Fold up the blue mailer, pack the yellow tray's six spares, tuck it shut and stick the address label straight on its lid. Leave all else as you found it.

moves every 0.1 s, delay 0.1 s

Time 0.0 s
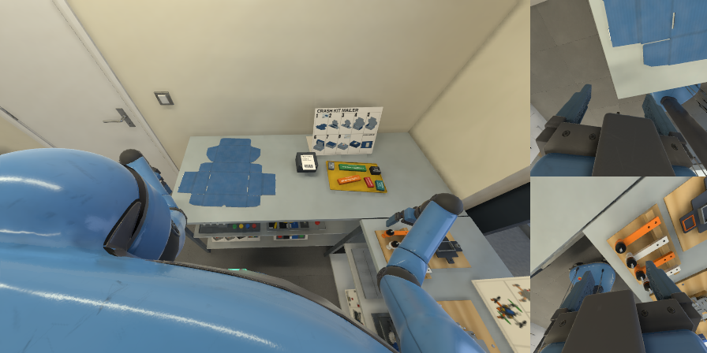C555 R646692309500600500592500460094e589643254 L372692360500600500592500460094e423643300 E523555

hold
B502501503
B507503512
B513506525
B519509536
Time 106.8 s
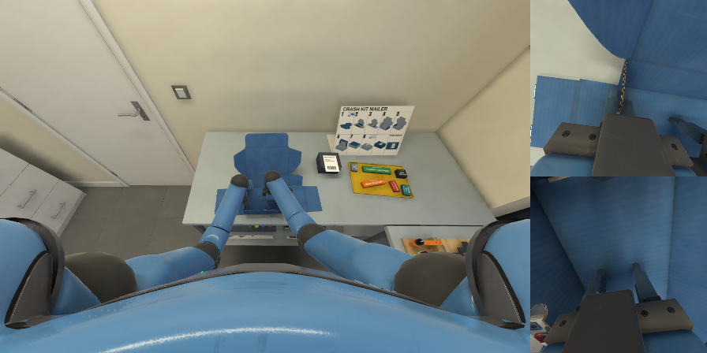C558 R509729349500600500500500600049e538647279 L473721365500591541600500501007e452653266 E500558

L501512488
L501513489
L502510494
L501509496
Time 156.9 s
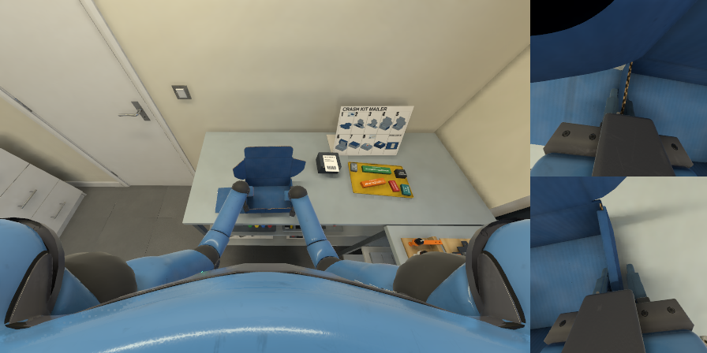C558 R537727355503592540600497501028e551656257 L474728361500592538600500500006e452654266 E500558

R501509501
R501504501502500501500
R500500501
R500497501502501501500
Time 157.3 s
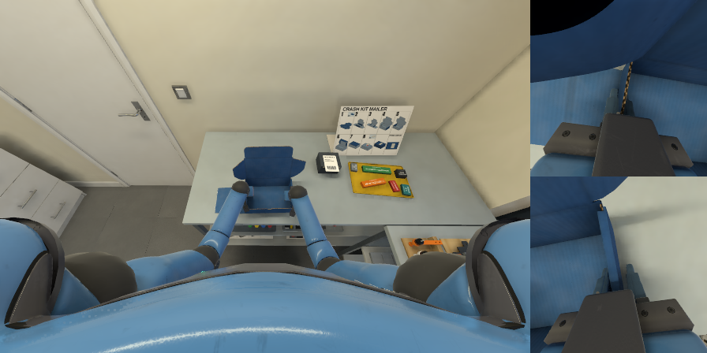C558 R537726354502592540600498501028e551656255 L474728361500592538600500500006e452654265 E500558

R499493501502501502500
R499491502501500502500
R500492502
R500495503
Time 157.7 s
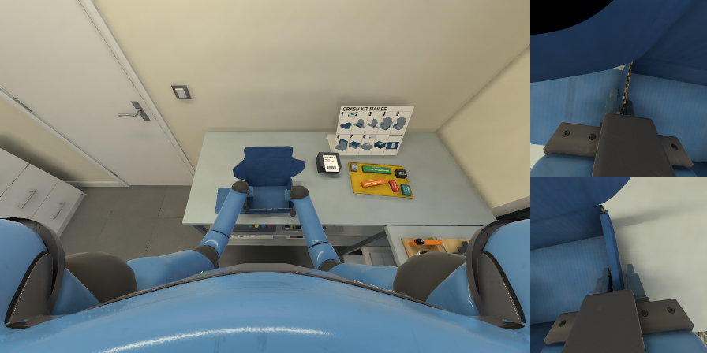C558 R537723354500591541600500501029e552656253 L474728361500592538600500500006e452654265 E500558

R500498502500500501500
hold
R501501502500500500500
hold
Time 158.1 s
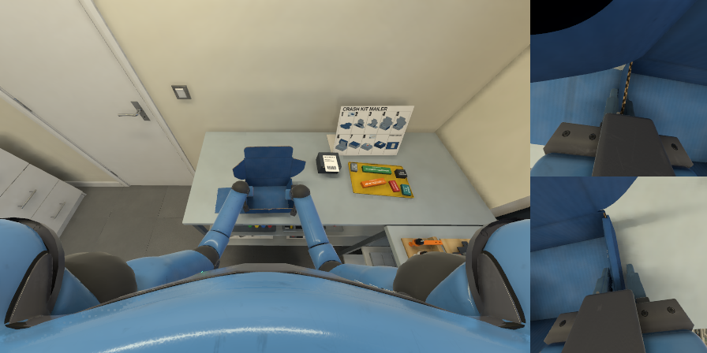C558 R537722354499591541600501501029e552656253 L474728360500592538600500500006e452654265 E500558

hold
hold
R500503502500500500484
R500504503
R500506503
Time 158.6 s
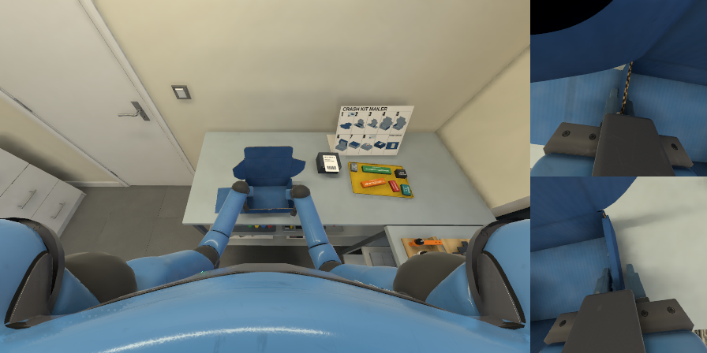C558 R537722354499591541600501501029e552656253 L474728361500592538600500500006e452654265 E500558

R500506503
R500505503
R500504503
hold
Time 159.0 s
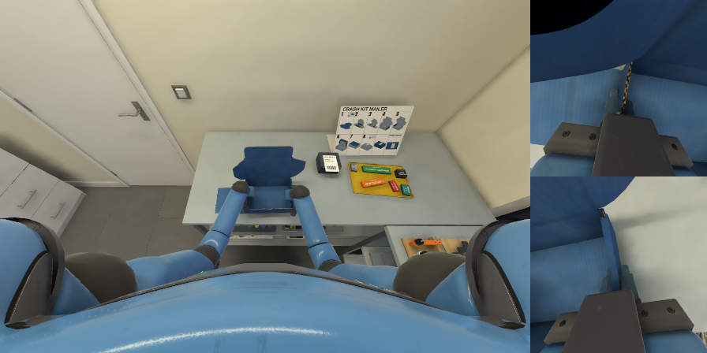C558 R537723355499591542600501501014e552656254 L474728361500592538600500500006e452654265 E500558

L499511500499500500514
L499511500499500500510
hold
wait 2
R501504502
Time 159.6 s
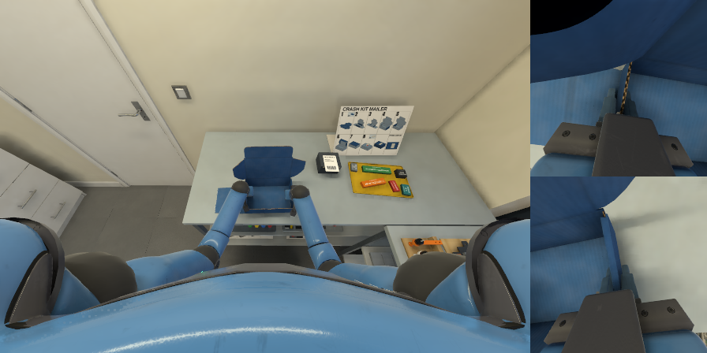C558 R537723355499591542600501501014e552656254 L474728361500592538600500500016e452654265 E500558

hold
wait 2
R501505502
R501506502
R501508502
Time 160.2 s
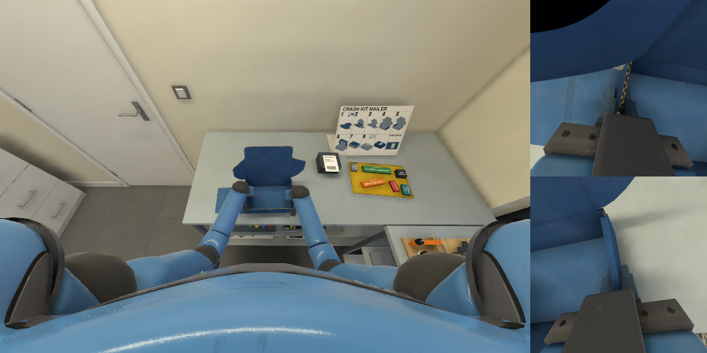C558 R537724355499591542600501501014e552656254 L474728361500592538600499500016e452654265 E500558

R501509501
R501510501
R501511501
R501512501
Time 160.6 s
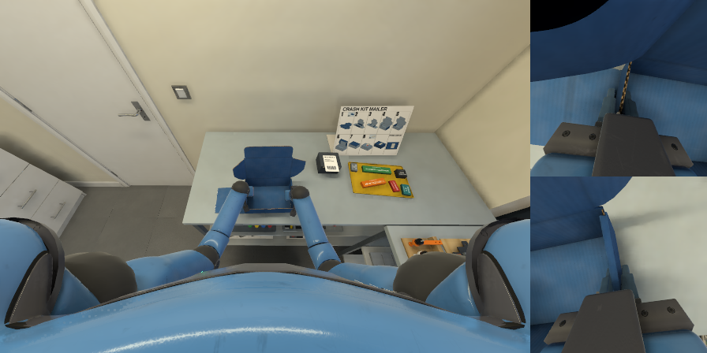C558 R537725355499591542600501501014e552656254 L474728361500592538600499500016e452654265 E500558

R501511501
R501512500
R501513500
R501513500
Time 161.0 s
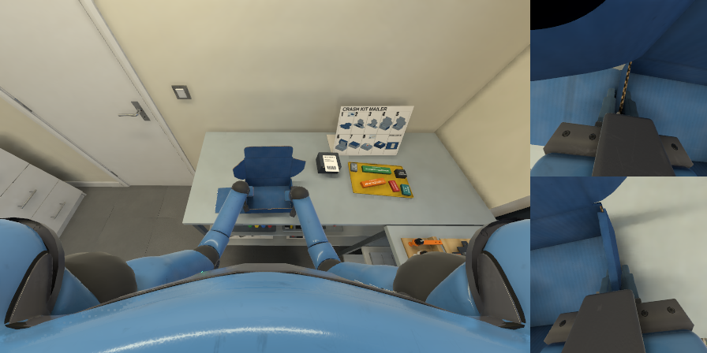C558 R537726355499591542600500501014e552656255 L474728361500592538600499500016e452654265 E500558

R501514501
hold
R501513501
R501513501500500500500
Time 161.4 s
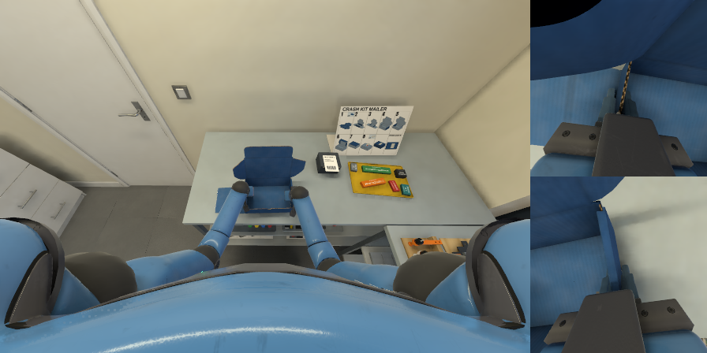C558 R537727355499591541600500501014e552656256 L474728361500592539600499500016e452654266 E500558

hold
hold
L498507500
L498501499498499501505
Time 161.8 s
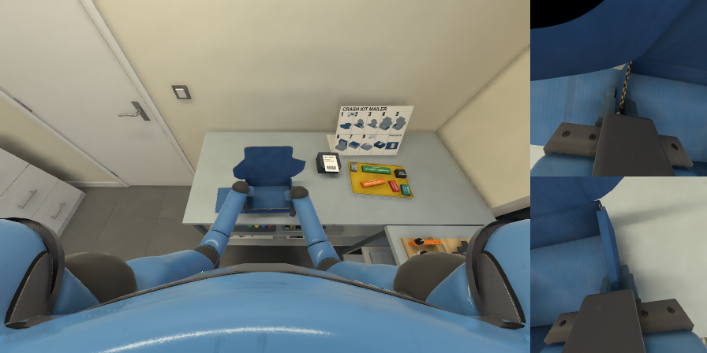C558 R537727355499591541600500501014e552656255 L474728361500592539600499500016e452654265 E500558

L499489498
L501475499499500500503
L501470500
L500470502500500499505
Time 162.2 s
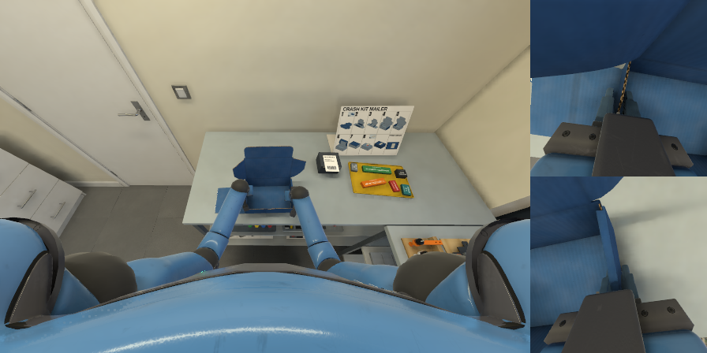C558 R537727354500591540600500501014e552656255 L474721359500593537600500501021e452655262 E500558

L498471501499501495500
L496475499497501491514
L495483499496501487500
L495489500495501485511
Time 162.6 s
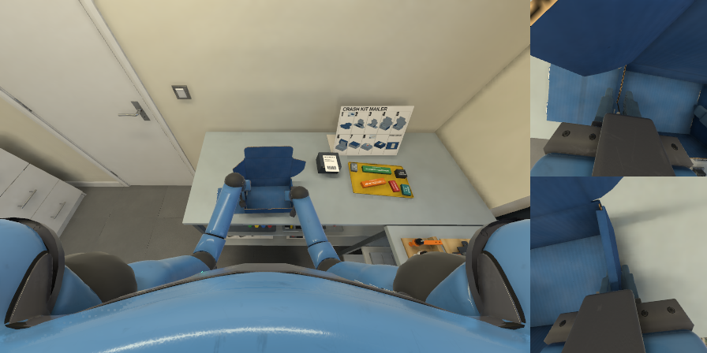C558 R537727355500591540600500501014e552656255 L473708358510593535599490500033e449655260 E500558

L494493499495501484500
L493493498495501484507
L494494498495501485500
L495494499496500486503
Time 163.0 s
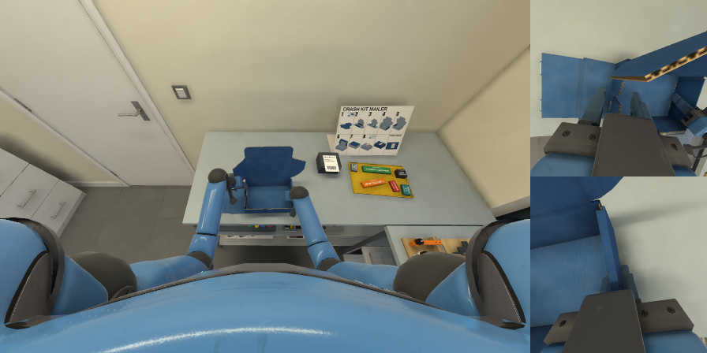C558 R537727354500591540600500501014e552656255 L470704356532590528594466500047e447655261 E500558

L496496499497500489500
L498498501498501493500
L499500502
hold
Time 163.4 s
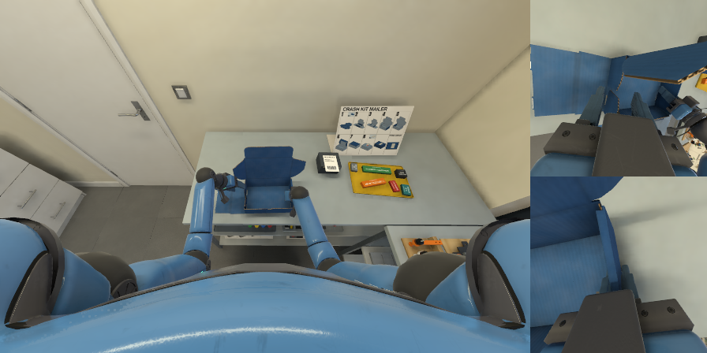C558 R537727354500592540600500501014e552656255 L468702355545586525588453500050e445655262 E500558

hold
hold
hold
hold
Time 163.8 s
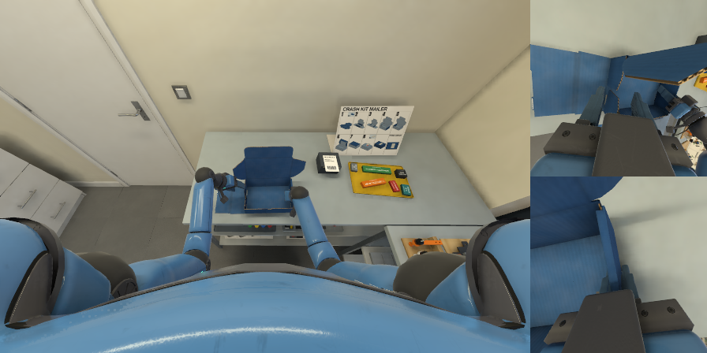C558 R537727354500592540600500500014e552656255 L468702355545586525588453500050e445655262 E500558

L501502503
hold
L501502503
hold
